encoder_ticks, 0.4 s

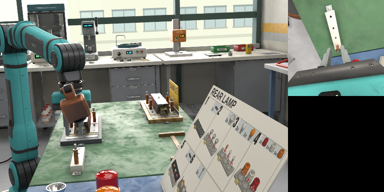R joints 44 -3 103 0 82 29, 461 -387 117, -1 1 -100, 96 29 -1, 29. Camera 869 -1365 442, -18 96 -21, 98 18 -4
2550,2009,3216,2050,2976,2375,29

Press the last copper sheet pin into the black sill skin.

2561,2040,3221,2044,2940,2365,26
